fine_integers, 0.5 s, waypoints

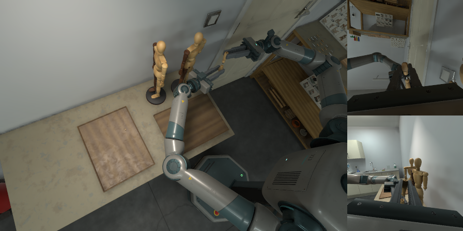R 650 -251 394, 49 87 -4, 85 -48 -21, 18. L 635 -230 305, -19 -98 -5, 96 -18 -23, 23. Base. Camera 530 405 1028, 14 -35 -93, -73 -66 14
64952,-25058,39386,-16490,-7426,-13993,1809,63490,-22954,30539,12852,13331,-14887,2285,0,0,0

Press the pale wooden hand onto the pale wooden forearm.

64985,-24903,39449,-16492,-7426,-13987,0,63453,-22868,30710,12865,13331,-14885,117,-1,2,4
